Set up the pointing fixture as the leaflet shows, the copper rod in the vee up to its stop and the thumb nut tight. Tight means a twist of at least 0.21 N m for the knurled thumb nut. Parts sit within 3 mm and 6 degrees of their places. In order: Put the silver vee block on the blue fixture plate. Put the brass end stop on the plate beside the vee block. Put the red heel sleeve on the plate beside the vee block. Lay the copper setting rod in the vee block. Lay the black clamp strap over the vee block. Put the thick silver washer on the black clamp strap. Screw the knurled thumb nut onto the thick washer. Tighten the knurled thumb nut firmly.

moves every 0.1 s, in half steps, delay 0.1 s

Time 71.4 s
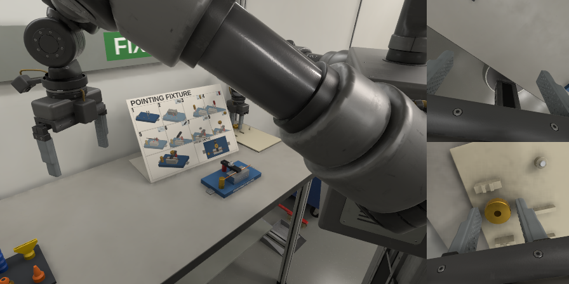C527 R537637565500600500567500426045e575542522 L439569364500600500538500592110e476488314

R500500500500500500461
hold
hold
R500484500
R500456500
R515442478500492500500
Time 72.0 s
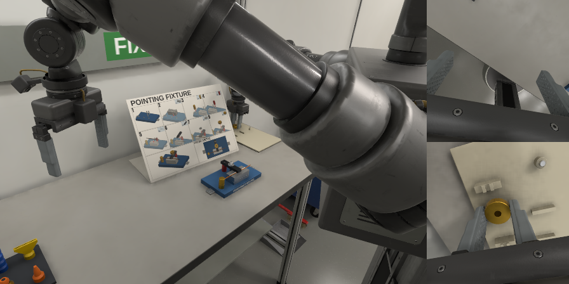C527 R537636565500600500567500426031e575541522 L439569364500600500538500592110e476488314

R537448439500478500500e593458522
R556460411500468500500
R566470400498462500500
R568480394498460500500
R566482392498460498500
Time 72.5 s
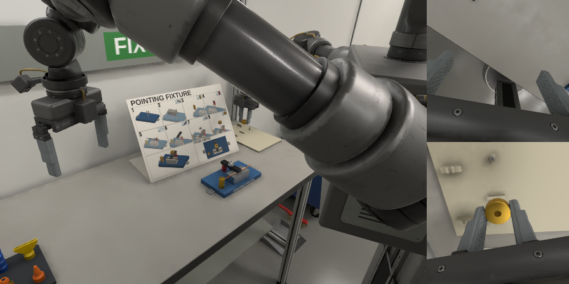C527 R547624549500600501581501442031e599532527 L439569364500600500538500592110e475488314

R565482390498460498500
R565482390498460498500
R563482389498458498500
R547482385498456498500
R521480381498452498500e492488500
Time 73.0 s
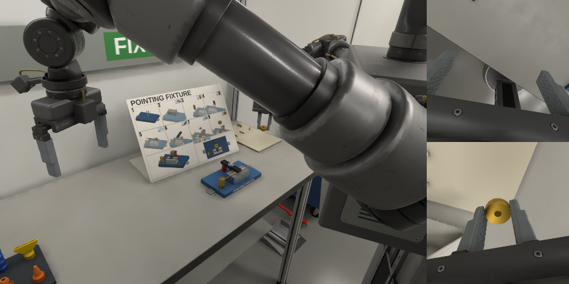C527 R564619520500600501597501476031e621534526 L439569364500600500538500592110e475488314

R487478380498450498500e442468507
R455478389498452498500e394456506
R430480396498454498500e356450497
R414482404496458498500e346452486
R408484408496458498500e343458470
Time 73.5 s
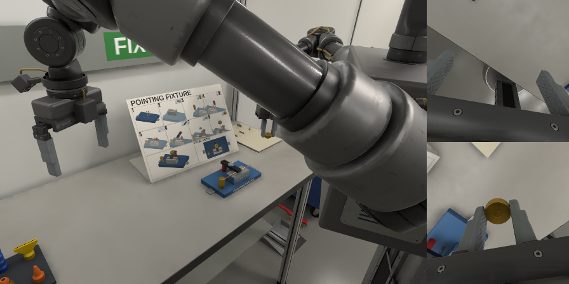C527 R559614491499600501598500520031e603526526 L439569364500600500538500592110e476488314

R408482410498460500500e351464457
R408482410498460500500e359468445
R410482412498460500500e373472437
R414486418500462500500
R430494432500468502500
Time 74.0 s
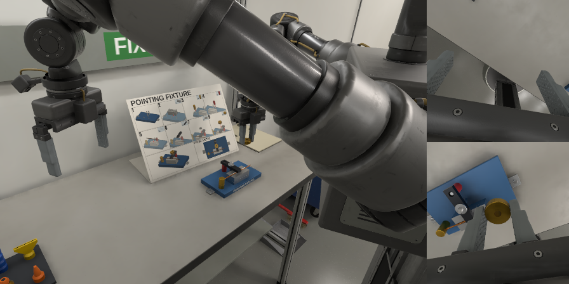C527 R534609467500600500584500555031e564516514 L439569364500600500538500592110e476488314

R453506455498480502500
R475510475498488502500
R492508490
R500502500500500500500
hold
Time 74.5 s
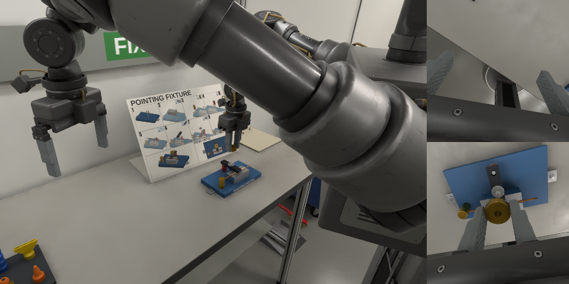C527 R523610456500600500573500569031e549516505 L439569364500600500538500592110e476488314

hold
R500520500
R500540500
R502544500
R500538500
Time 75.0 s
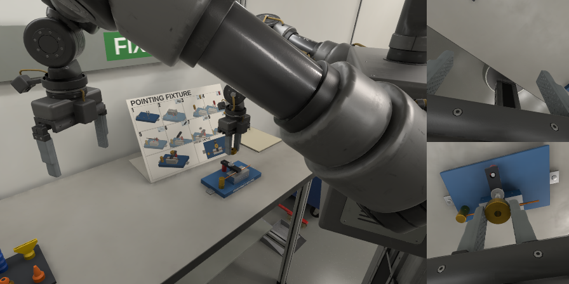C527 R523614456500600500573500568031e548520505 L439569364500600500538500592110e476488314

R502528500
R502518500
R500512500
R500510500500508500500
R500506500500548500500e498500498
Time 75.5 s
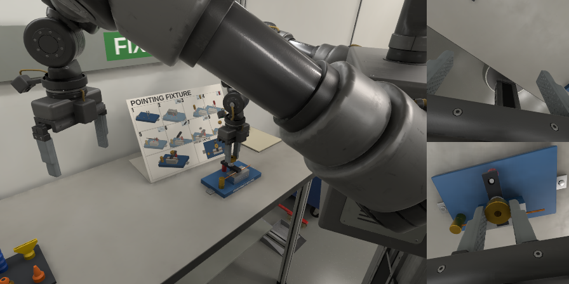C527 R523621456500600500573500568031e547525505 L439569364500600500538500592110e476488314

R500502500500590500500
R500502502500610500500
R500502502500614500500
R500502502500614500500e500500500
R500502502500616500500
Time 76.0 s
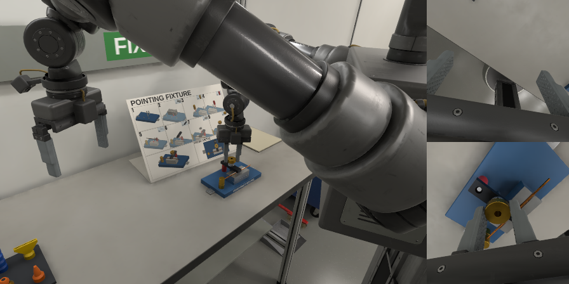C527 R523622456500600500600500499031e547527505 L439569364500600500538500592110e476488314

R500502502500616498500
R500502502500618498500
R500502502500616500500e500502500
R500502502500614500500
R500502502500614500500
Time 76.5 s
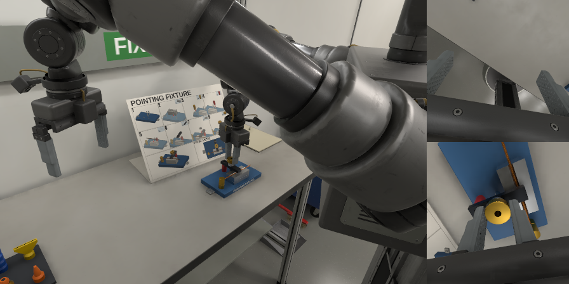C527 R523622456500600500546500411031e547527505 L439569364500600500538500592110e476488314

R500502502500614500500
R502502502500616498500e500502500
R502502502500616498500
R502502502500614500500
R500502502500614500500
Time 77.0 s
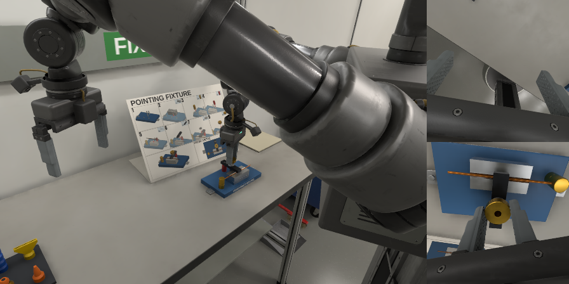C527 R523622456500600500444500417031e547528506 L439569364500600500538500592110e476488314

R500502502500616500500e500502500
R500502502500614500500
R500502502500616500500e500492500
R502502502500616500500e496480494
R502502502500614498500
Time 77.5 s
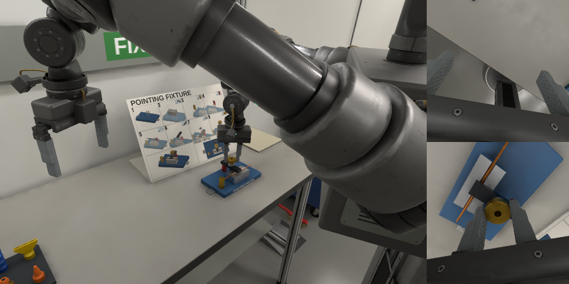C527 R523622456500600500400500509031e547529506 L439569364500600500538500592110e476488314

R502502502500614498500
R502502502500616500500e500502500
R500502502500616500500
R500502502500614498500
R500502502500608498500
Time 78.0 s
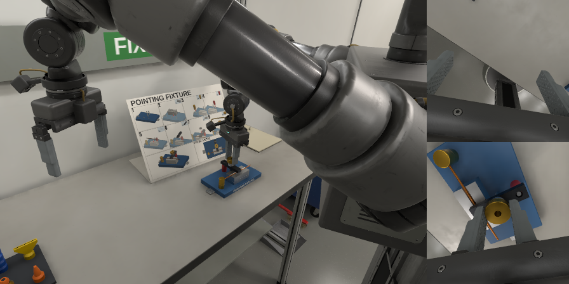C527 R523622456500600500459500591031e547527505 L439569364500600500538500592110e476488314

R500502502500568500500e502500502
R500502502500524500500
hold
hold
R502502502500500500510
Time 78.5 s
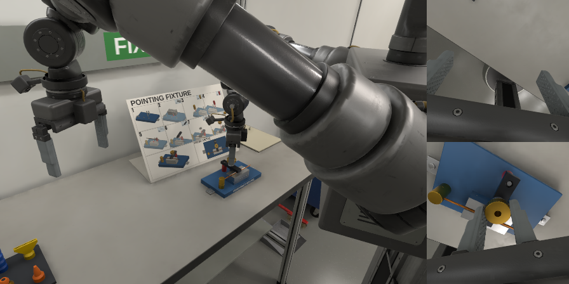C527 R523622456500600500510500599031e547528505 L439569364500600500538500592110e476488314

hold
hold
R500500500
R500498500500492500500
R500498498500450500500
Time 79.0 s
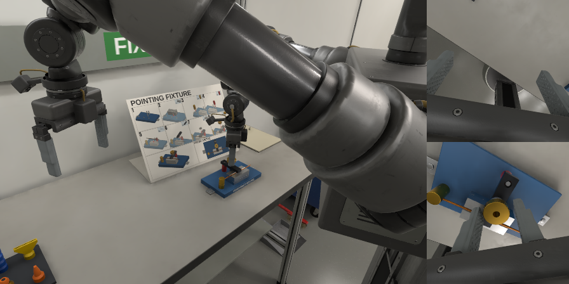C527 R523623456500600500510500600041e547528505 L439569364500600500538500592110e476488314

R500500498500406500500
R500500500500384500500e498494498
R500500500500382500500
R500500500500382500500
R500500500500382500500e500494500
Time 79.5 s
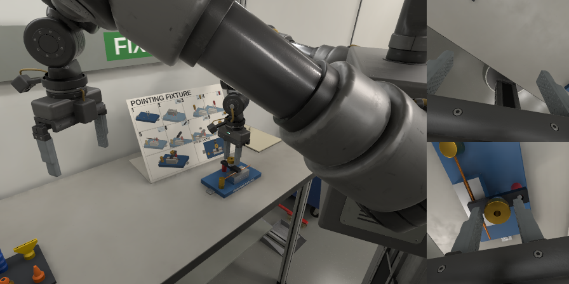C527 R523623456500600500427500569041e547527505 L439569364500600500538500592110e476488314

R500498500498382500500
R500498500500378500500
R500500500500380502500e500492500
R500500500500380502500
R500500500500380500500
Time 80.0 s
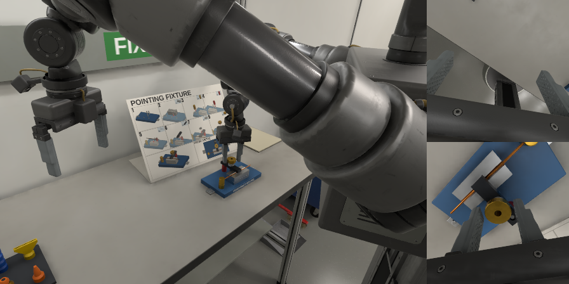C527 R523622456500600500406500466041e547526505 L439569364500600500538500592110e476488314

R502500500500380500500
R500500500500382500500e498492498
R500500500500382500500
R500500500500380500500
R502500500500380500500e502494502
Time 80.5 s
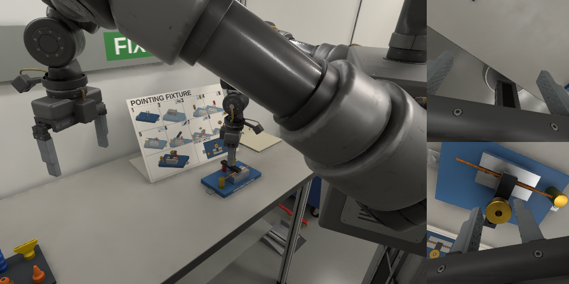C527 R523622456500600500489500401041e546525504 L439569364500600500538500592110e476488314

R500498500500382500500
R500498500500382500500
R500498500498380500500e500494498
R500500500498380500500
R500500500500380502500
